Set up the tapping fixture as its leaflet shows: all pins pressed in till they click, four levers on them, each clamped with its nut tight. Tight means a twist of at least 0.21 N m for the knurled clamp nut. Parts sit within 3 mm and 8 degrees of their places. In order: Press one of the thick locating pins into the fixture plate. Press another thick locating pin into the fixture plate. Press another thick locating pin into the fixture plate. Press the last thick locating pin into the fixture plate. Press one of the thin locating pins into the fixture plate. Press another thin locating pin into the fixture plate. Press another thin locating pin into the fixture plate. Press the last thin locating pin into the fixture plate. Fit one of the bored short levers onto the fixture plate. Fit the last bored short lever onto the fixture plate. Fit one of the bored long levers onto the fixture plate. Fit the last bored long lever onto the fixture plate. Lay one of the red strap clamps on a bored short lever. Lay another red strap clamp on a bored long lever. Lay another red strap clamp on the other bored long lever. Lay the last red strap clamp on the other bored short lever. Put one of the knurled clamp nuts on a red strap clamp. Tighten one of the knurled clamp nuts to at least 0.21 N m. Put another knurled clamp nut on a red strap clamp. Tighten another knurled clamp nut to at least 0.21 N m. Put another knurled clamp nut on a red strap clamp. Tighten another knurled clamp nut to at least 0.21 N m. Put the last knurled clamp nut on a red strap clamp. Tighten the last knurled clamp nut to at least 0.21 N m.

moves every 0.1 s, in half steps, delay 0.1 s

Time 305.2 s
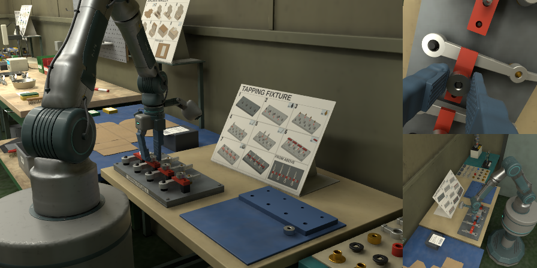C515 R460618609499600501587500549026e439479553

R503498483497614499510
R500498487497572499509
R499498494498528501500
hold
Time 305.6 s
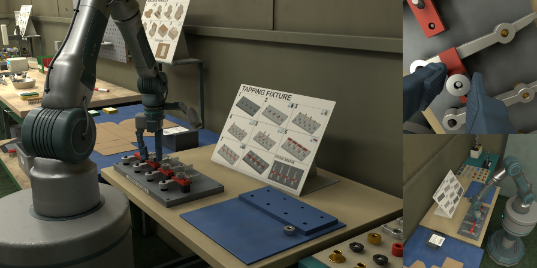C515 R461618606500600501599500485035e439478551

R499496498
hold
hold
hold
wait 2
